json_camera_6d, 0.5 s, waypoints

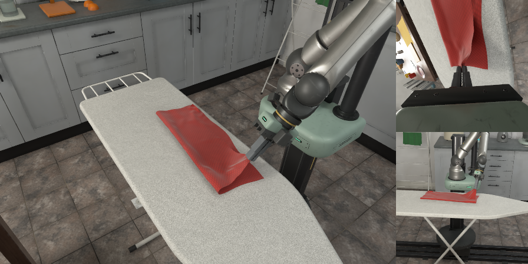R 146 63 759, -56 73 39, 78 29 56, 2. Base. Camera 1491, 1 -77 -64
{"arm": {"position": [0.146, 0.063, 0.759], "rotation": [-0.295, -0.616, 0.730, 0.777, 0.290, 0.559], "gripper": 0.002}, "base": [0.000, 0.000, 0.000]}

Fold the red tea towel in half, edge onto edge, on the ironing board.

{"arm": {"position": [0.175, 0.107, 0.794], "rotation": [-0.253, -0.612, 0.749, 0.766, 0.346, 0.542], "gripper": 0.003}, "base": [0.000, 0.000, 0.000]}
